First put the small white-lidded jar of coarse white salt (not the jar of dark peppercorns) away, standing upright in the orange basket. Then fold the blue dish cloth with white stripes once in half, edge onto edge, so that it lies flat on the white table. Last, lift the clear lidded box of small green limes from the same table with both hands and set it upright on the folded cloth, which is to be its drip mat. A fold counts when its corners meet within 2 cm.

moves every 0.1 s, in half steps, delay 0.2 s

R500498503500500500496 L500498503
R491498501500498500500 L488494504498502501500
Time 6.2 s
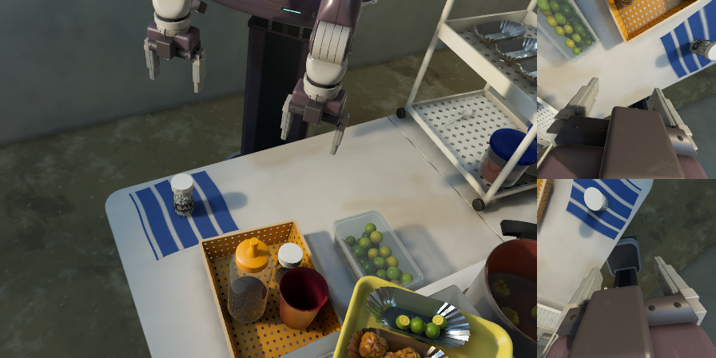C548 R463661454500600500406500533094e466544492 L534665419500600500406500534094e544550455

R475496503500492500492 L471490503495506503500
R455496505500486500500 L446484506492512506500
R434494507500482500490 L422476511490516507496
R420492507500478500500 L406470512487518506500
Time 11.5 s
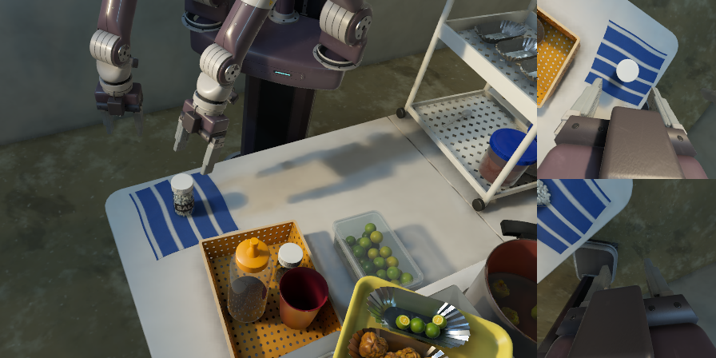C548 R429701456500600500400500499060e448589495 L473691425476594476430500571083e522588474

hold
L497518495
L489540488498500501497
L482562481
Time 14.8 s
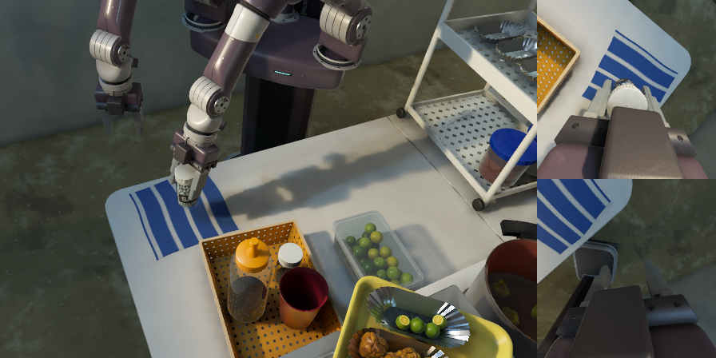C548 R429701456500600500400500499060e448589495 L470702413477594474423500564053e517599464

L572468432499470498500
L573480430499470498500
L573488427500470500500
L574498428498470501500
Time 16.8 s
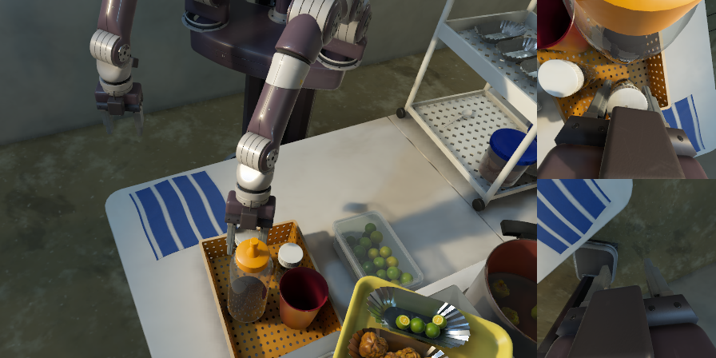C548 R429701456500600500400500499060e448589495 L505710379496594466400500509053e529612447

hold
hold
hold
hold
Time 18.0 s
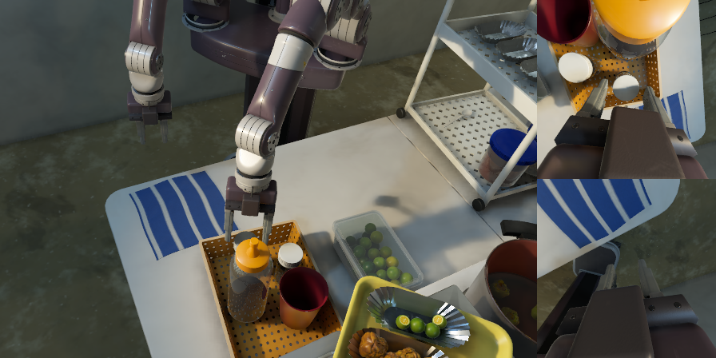C548 R449705453500600500402500480033e457590492 L505698382498596471400499501065e530605450

R597516488499472498500 L485502579525472504500
R590514489499474498497 L485518576525472504480
R572512491500480497500 L486536571523472506500
R550508494500486497500 L487548565522472504464
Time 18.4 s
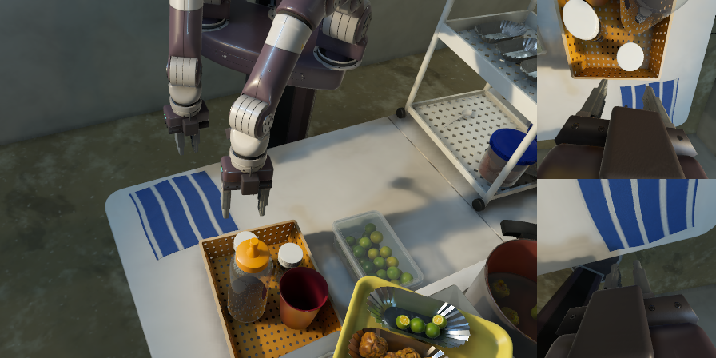C548 R470709450499600500408499461022e469592488 L502695395499599487402497480065e529599454

R525504497 L487554555522472504500
R509500499 L490554546522474504493
L494544533517480503500
L496528522510488503500
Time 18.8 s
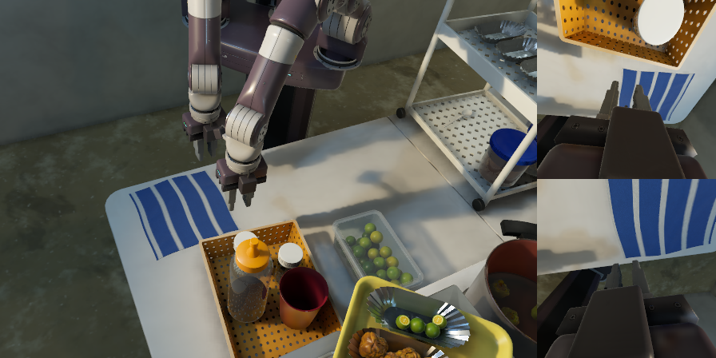C548 R479711449500600500412500453022e475594486 L499705407497600502408498460021e527602453

L496512512504494502500
hold
hold
L501498502
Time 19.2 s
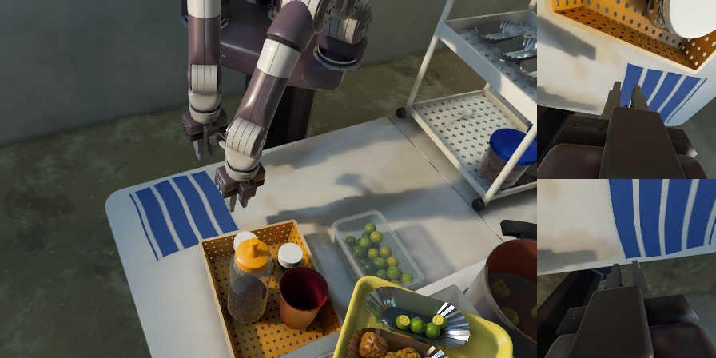C548 R479711449501600500412501453022e475594486 L498710411495600509412500453022e526607451

hold
hold
hold
R500498503 L498498501
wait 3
R500518503 L500518503
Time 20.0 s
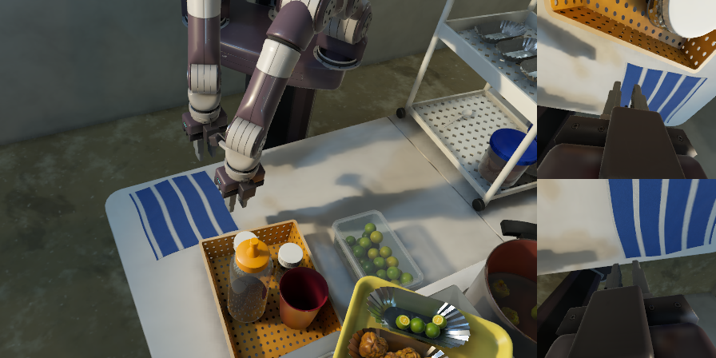C548 R479710449501600500412501453022e475594486 L498710411495600508412500453022e526607451

R500540503 L498540504
R500562503 L498560504
R500570503498500501500 L498570504503500500500
R499564506 L498564504
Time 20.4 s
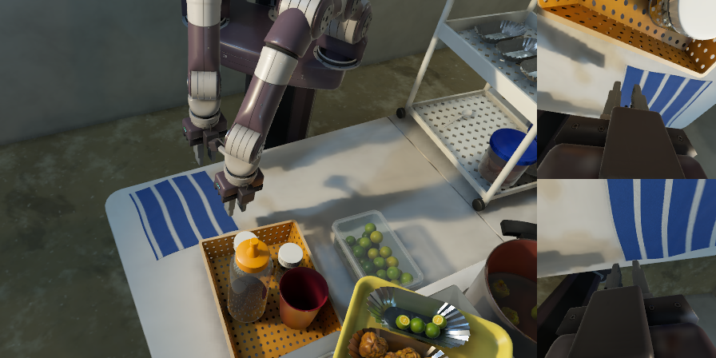C548 R478716449501600500412501453022e475597484 L498716411495600509412500453022e525610450

R501548504498500501500 L498546504
R501524504 L498522504
R500506503 L500506503
hold
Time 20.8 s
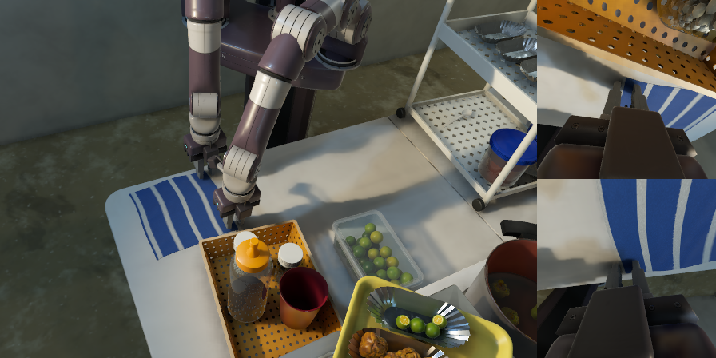C548 R478729450500600500412500453022e476607478 L497728412495599510412501453022e523619447

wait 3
R501500502 L501502502
R501504502
R500504500
R500506500
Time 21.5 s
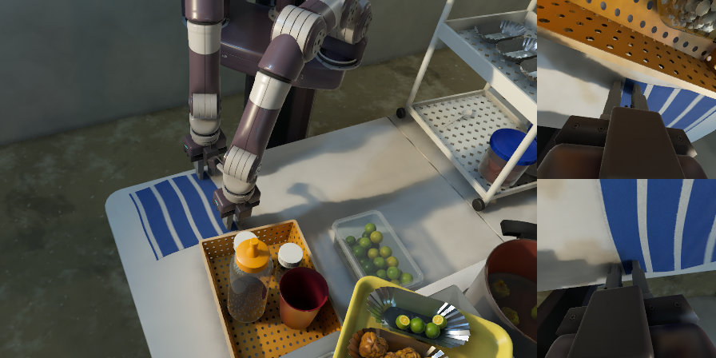C548 R478729450500600500412500453022e476608478 L497728412495599510412500453022e523620447

hold
R501504502 L501504502
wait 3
R500502503500500500490 L502502503500500500492
hold
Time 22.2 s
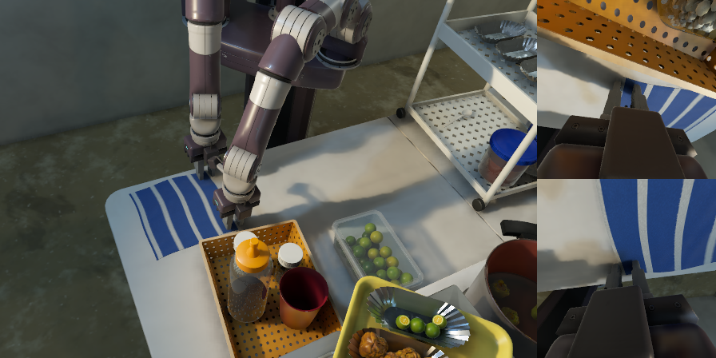C548 R478729450500600500412499453022e476608477 L497728412495599509412500453022e523620447

hold
L500502503502500499497
R501502502
hold
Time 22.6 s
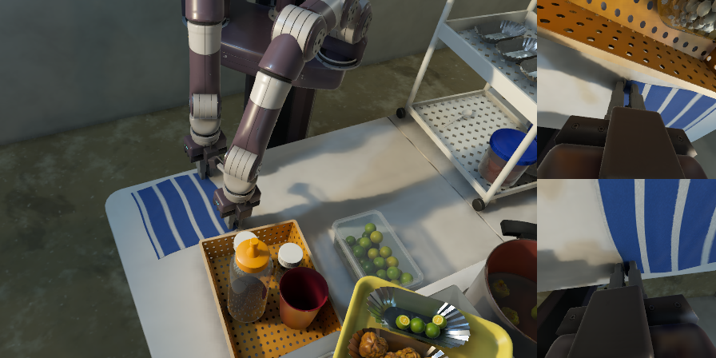C548 R478729450500600499412499453012e476608478 L497728412495599509412499453014e523620447

hold
R500502503500500500494 L502502503500500500495
R500502503500500500494 L502502503500500500495
R500502503
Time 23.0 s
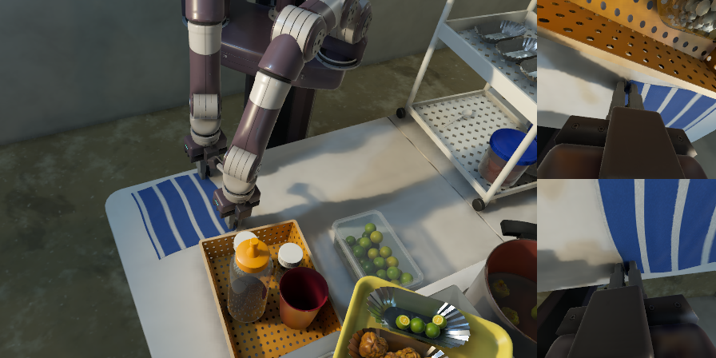C548 R478729450500600499412499453012e476608478 L497728412495599509412500453011e523620447

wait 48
R500498503 L501500502
R500492503 L501494502
R500486503 L501488502
R500482503 L501482502
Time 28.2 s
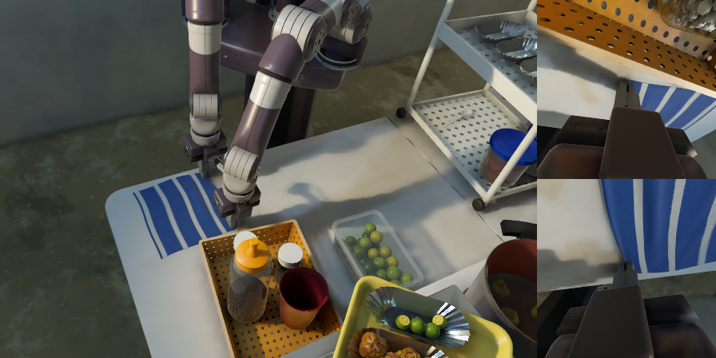C548 R478729449500600499412499453003e476608478 L497728412495599510412500453003e523620447

R501486502 L501484502
hold
hold
hold
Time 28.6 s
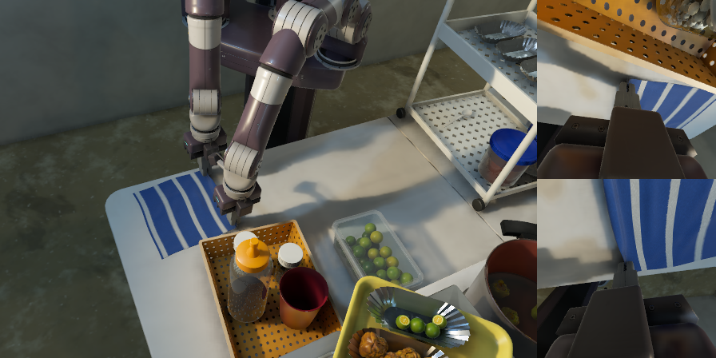C548 R478726450500600499412499453003e476605479 L498725412495599509412500453003e523618447

R502498503 L502498503
R514498510 L516498509
R531500517 L531500517
R550502526 L549502524
R562502532502500499500 L561502531
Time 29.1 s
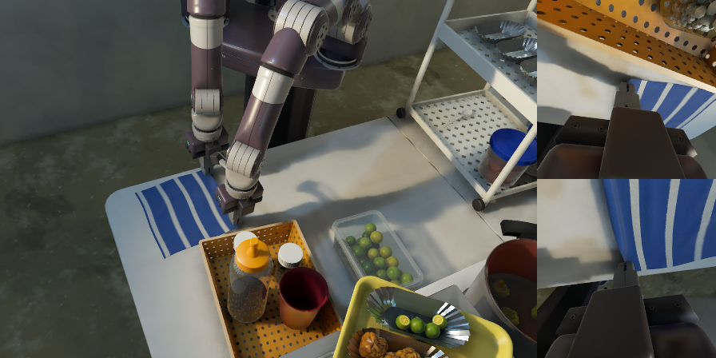C548 R480726451500600499412499453003e476605479 L500725413495599509412500453003e524617447

R566502535 L566502535
R561500531 L561500531
R530486515 L532486514498500501500
R496470498 L496468498497500502500
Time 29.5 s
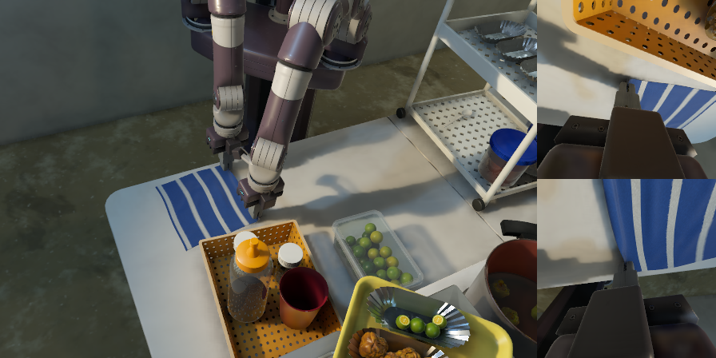C548 R493727457500600500412500453003e485605481 L512726419494599509412499453003e530612448

R467456484 L466456482496500505500
R451450476 L448450475496500508500
R443448471 L439446469497500510500
R439452469 L439450469497500510500
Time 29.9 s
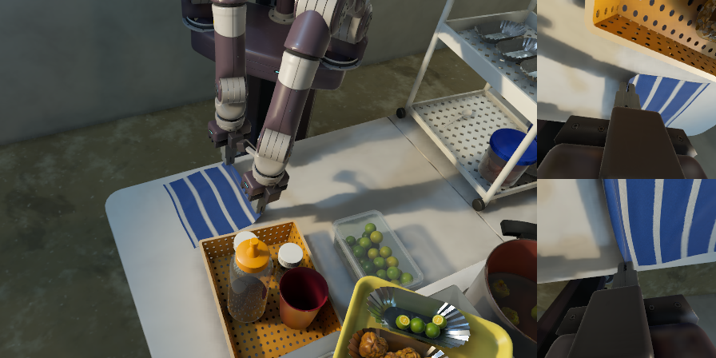C548 R491720456500600500412500453003e485601484 L510720417491599507412496453003e532607450

R435466467 L435466467494500509500
R433484464 L430484463494500509500
R433510467 L432510465495500511500
R437530469 L435528467495500511500
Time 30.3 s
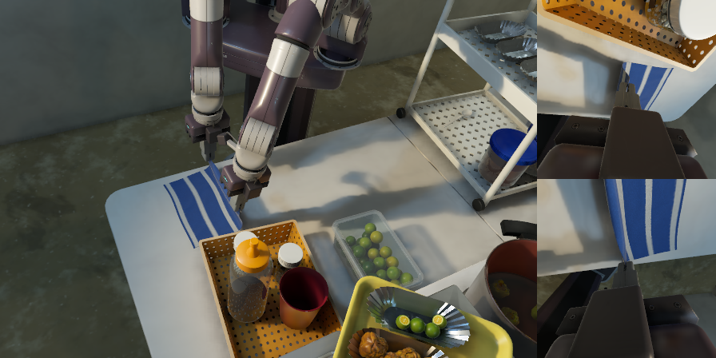C548 R478712449501600500412501453003e476595485 L497711410485599504412489453003e529605452

R449534472 L449534472496500508500
R462526480 L462526480497500507500
R480514492 L480514492
L494504499
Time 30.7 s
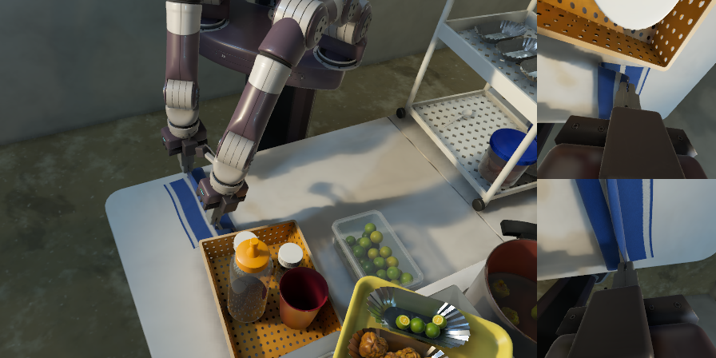C548 R466717442501600501412501453003e468601480 L485717404480598502413483454003e523614449

hold
L503498500498500501500
hold
L501500502
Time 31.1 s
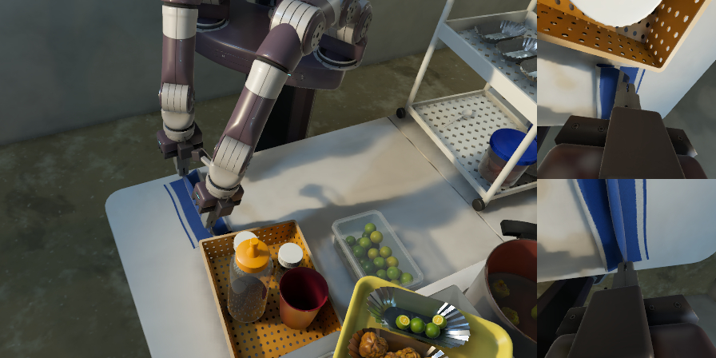C548 R465719441500600500412500453003e466602479 L483718403478598501413481454003e522617448

hold
hold
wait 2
R497500500 L498500501
R489510495 L489508495
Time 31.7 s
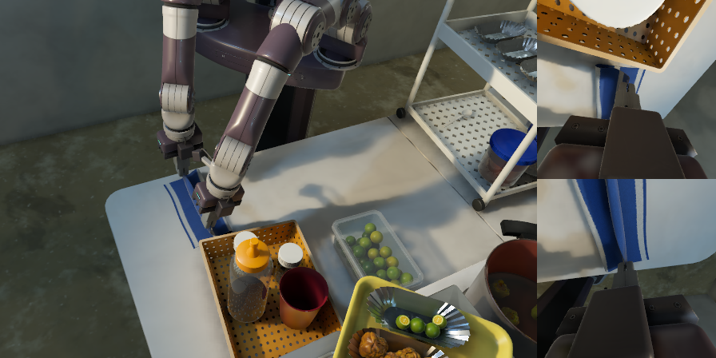C548 R465719441500600500412500453003e466603479 L483718403478598501413481454003e522617448

R479520488 L480518489
R473526482 L474526484
R470528482 L471530483
R471526483 L472528485
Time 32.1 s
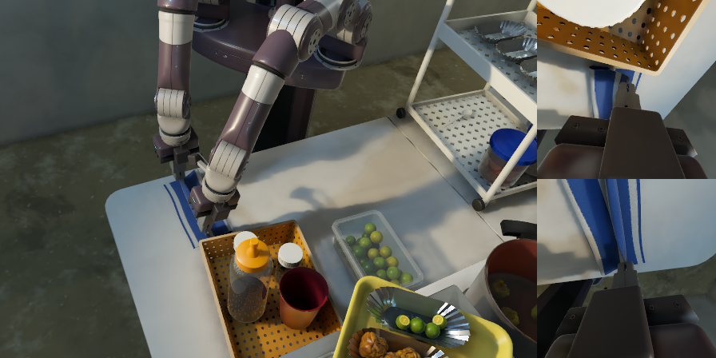C548 R462722439500600500412500453003e465605478 L480721401478598501413481454003e521620447

R476522487498500501523 L478522489498500501524
R485512493 L487512495
hold
hold
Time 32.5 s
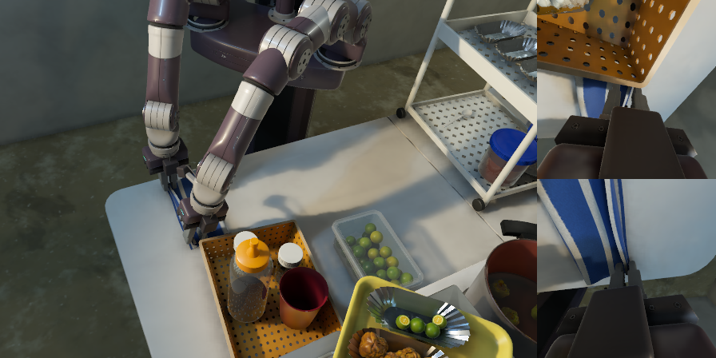C548 R456727436500600500412500453025e461611474 L475726398478598501413481454027e518630445

R504496502 L504494502
R507482503 L507480503502500496500
R516466509500500500492 L516468509503500490491
R543470523 L543470523506500484500
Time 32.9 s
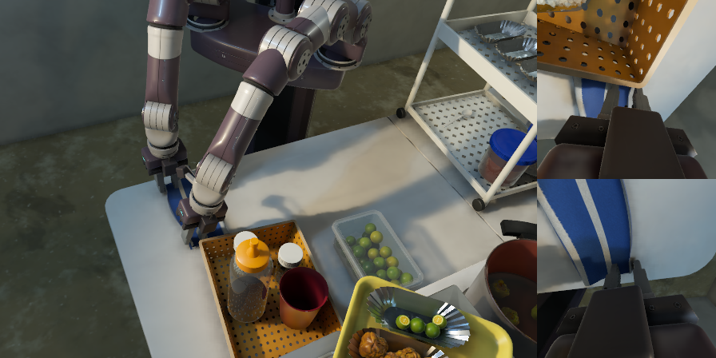C548 R456727436500600500412500453026e461612474 L475726398478598501413481454027e518630445

R571484536500500500495 L574484539511500480494
R576502539 L578502538511500480500
R565518533 L563518531509500484500
R537532518 L537532521
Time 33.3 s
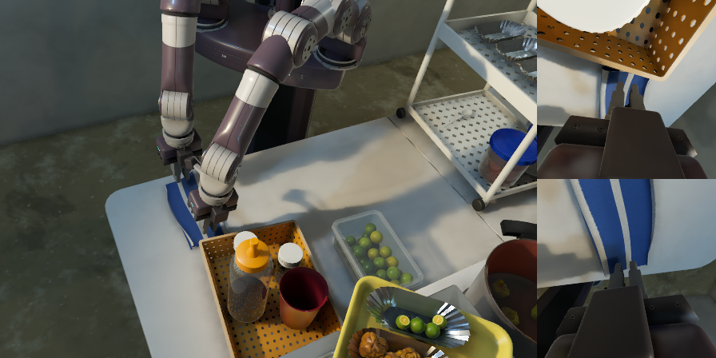C548 R466722441500600500412500453013e466606477 L485721403489599506412493453013e519623446

R513536508 L514536510502500496500
R502524503 L502524503
R501508502
hold
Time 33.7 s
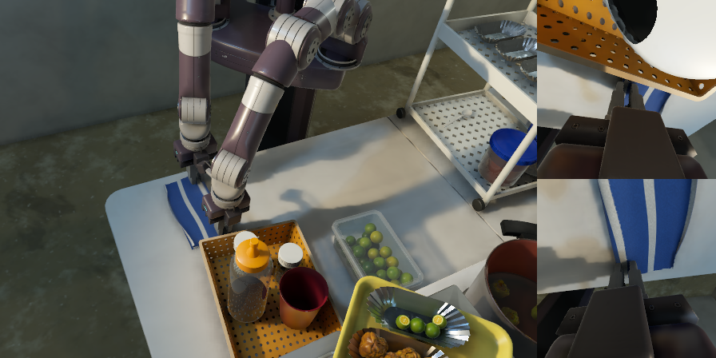C548 R473729444500600500412500453013e472609476 L492727406495599509412499453013e521624446

hold
hold
hold
R500484500496500501500 L501482502499500498500
R503466498490502500497 L504460499496502498500
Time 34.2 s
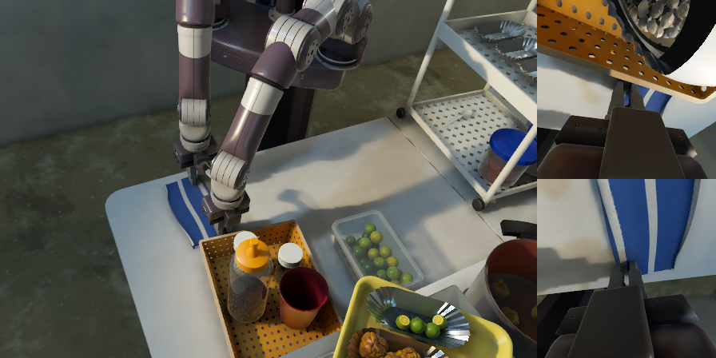C548 R473729444500600500412500453013e472609476 L492728406495599509412500453013e521625446

R519452492480504499500 L518432497493502497500
R535452483470506499500 L535418495493502497500
R547462477464506501500 L556422490493502497500
R558474474464506498500 L574436487495504496500
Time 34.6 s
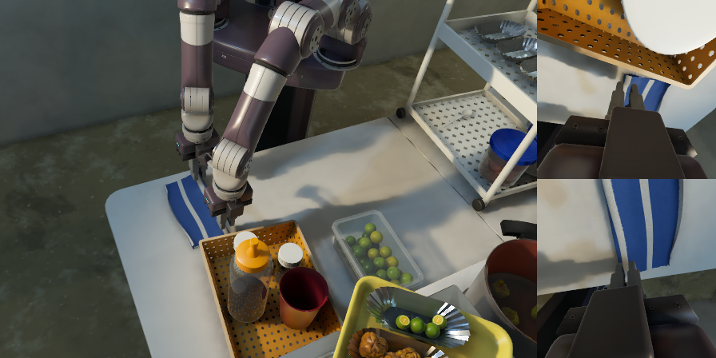C548 R475722442500599490411495455010e473604480 L494718406496600506411499454013e522618447

R569480473473504490500 L578448487495504496500
R574482477481500479503 L574454487494502495500
R580482475486498473503 L575458484494502495500
R588482475487496468496 L587462481494502495500
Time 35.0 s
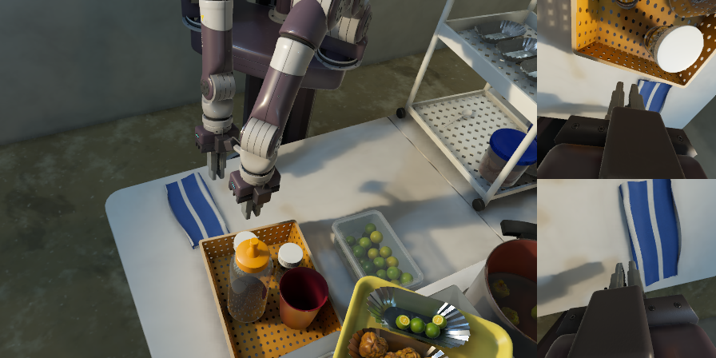C548 R488716437503595468409490460010e479601489 L509706403498600501410499456013e530605450

R590482476489492464500 L599466482492502496513
R575484482492490461500 L606472484492504496500
R556486490498488462500 L606478484492504496512
R538488495502484462500 L606486480494502495500
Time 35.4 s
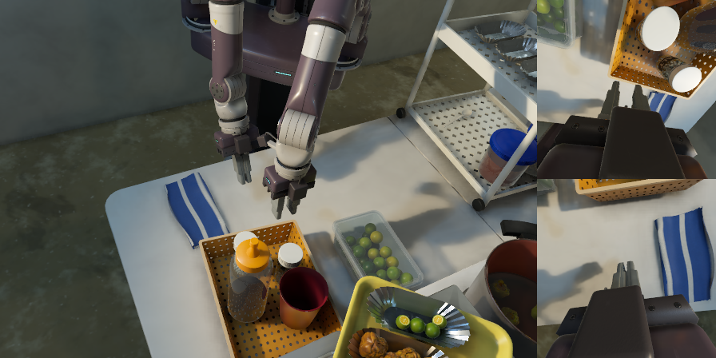C548 R506713431526588461410507457004e484597481 L527699399501600496409499458026e540597452

R528492498505484462500 L606492480493502493512
R525492497505484462505 L608498480491504494500
R528490498504484463495 L607500482491504494510
R528488498505484465500 L604500481492502496500
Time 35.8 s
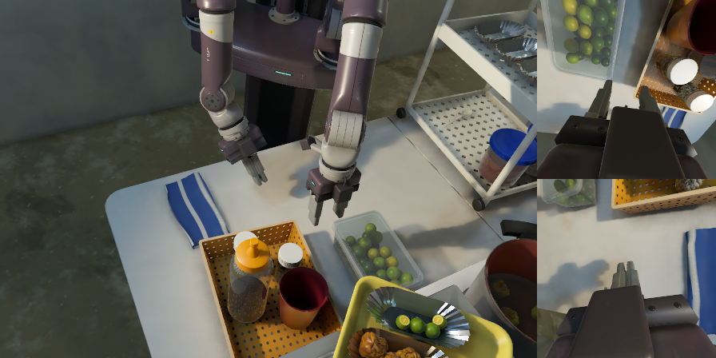C548 R515711430552579467420531448004e480600477 L549697395503599491408499460050e551594452

R528488495504486471500 L593500483492502496505
R533490491502492482500 L572498488494502495500
R532490490 L547498494
R520492493 L523498498
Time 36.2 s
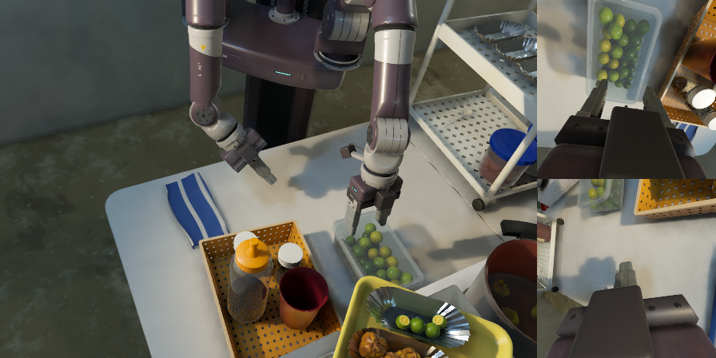C548 R521708429571567476435549442000e476606472 L570697391505599485408499462065e562594452

L506498501497500500500
hold
hold
hold
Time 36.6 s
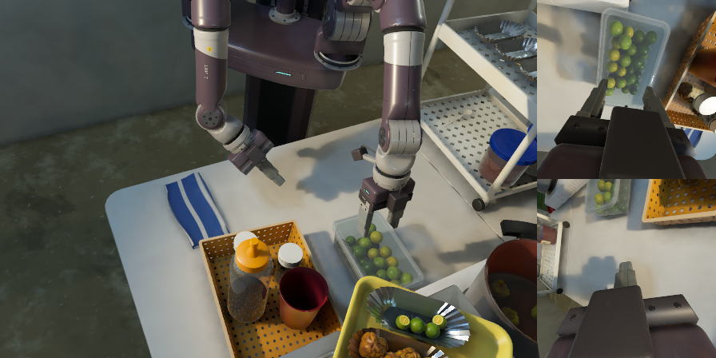C548 R525707428572565477436550442000e479607472 L574697390506598484407500462065e565595452

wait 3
L498518504
L498538504502500499500
L498548501
L498544501
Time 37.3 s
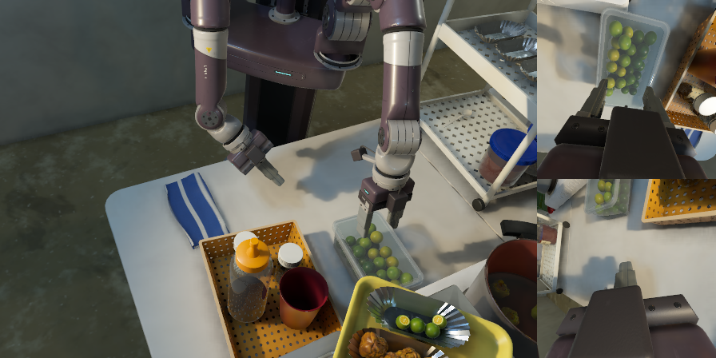C548 R525708428572565476436550442000e478607471 L574698390506598484407500462065e565595451

L500526503
hold
hold
R500498503
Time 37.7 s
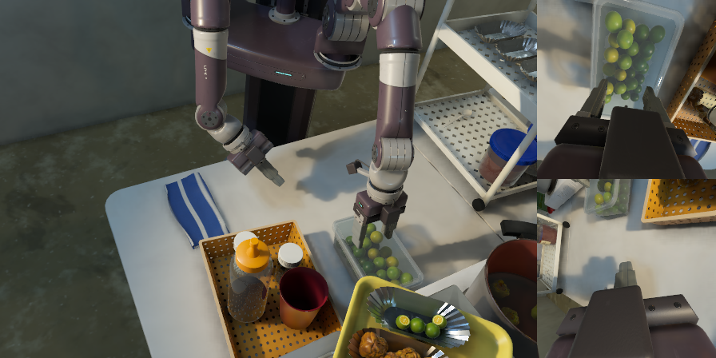C548 R525708428572565476436550442000e478607471 L574708390507599485407501462065e565601447

hold
L500502503
L500506503
L500508503
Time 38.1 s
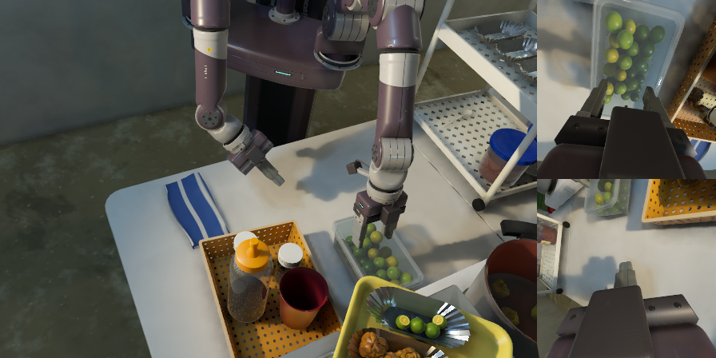C548 R525708428572565476436550442000e478607472 L574707390507599484407500462065e565601447

L498508501
hold
hold
hold
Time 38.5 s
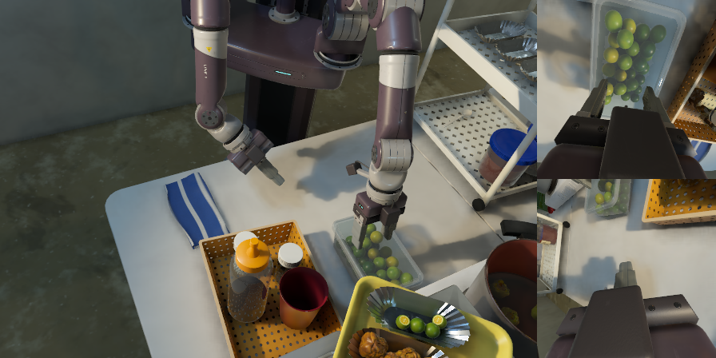C548 R525707428572565476436550441000e479607471 L574708390507598484407500462065e565602447

L498508504
L495508511
L492508520
L486508536
L481508550
L476508560
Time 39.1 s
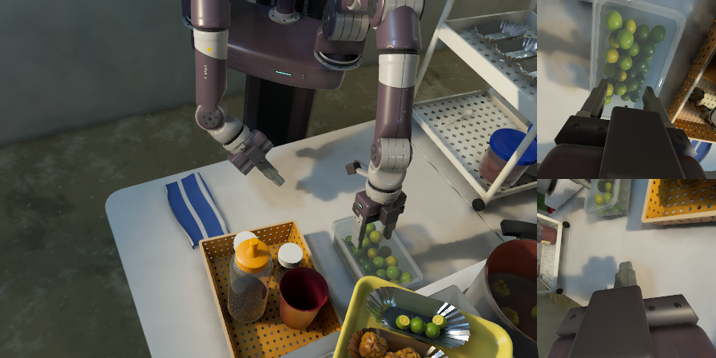C548 R525708428572565476436550442000e478608471 L574708391507598483407500462065e565601448

L474508567
L473508570
L473508570
L473508570
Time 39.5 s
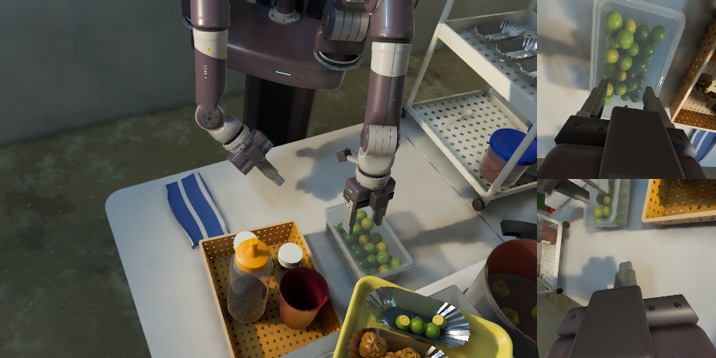C548 R525708428572565476436550442000e478608471 L569708401507598483407500462065e563596452

L473508573
L473508573
L473508573
L473506570
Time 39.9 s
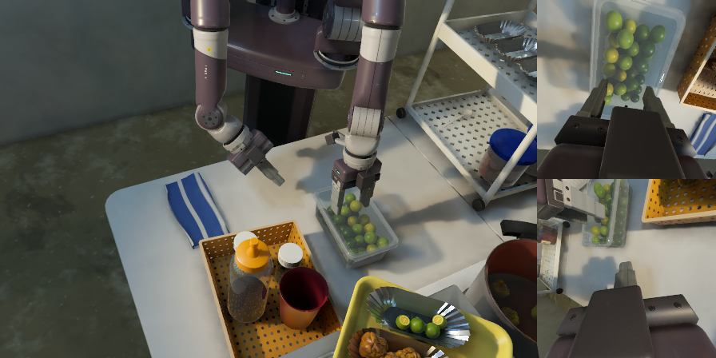C548 R525708428572565477436550442000e478608471 L564708414507598483407500462065e560592459

L475506569
L478508562
L480508555
L484508543
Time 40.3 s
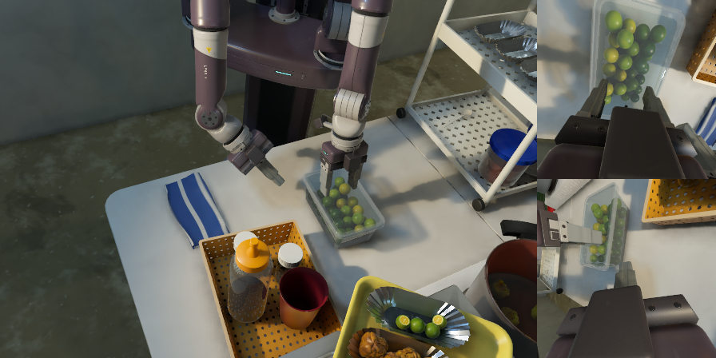C548 R525708428572565477436550442000e478608471 L559708428507598483407500462065e556589467

L490508531
L495508521
hold
hold
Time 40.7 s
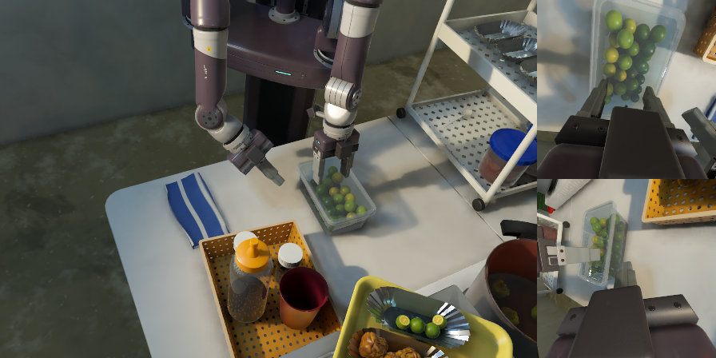C548 R525708428572565476436550442000e478608471 L555709435507598483407500462065e555589473

hold
R503502500 L500488507500502503500
R507508500 L503472508499502506484
R509508499 L511470505497502510500
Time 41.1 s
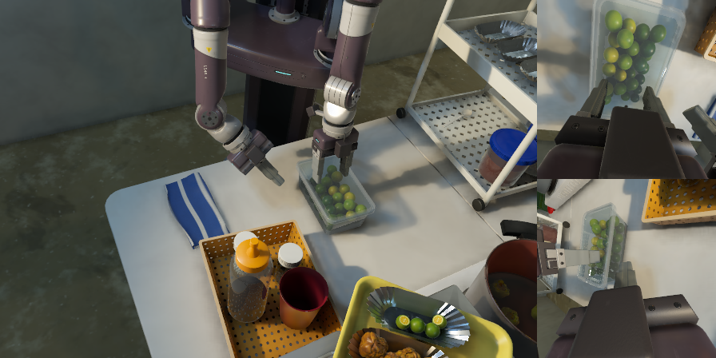C548 R525708428572565476436550442000e478608471 L555708436506598484407500462065e555588473

R509506499 L519482506495502511500
R508506497 L526488506494502512500
R506506498 L530490508494502512500
R506506498 L530492511494502512481
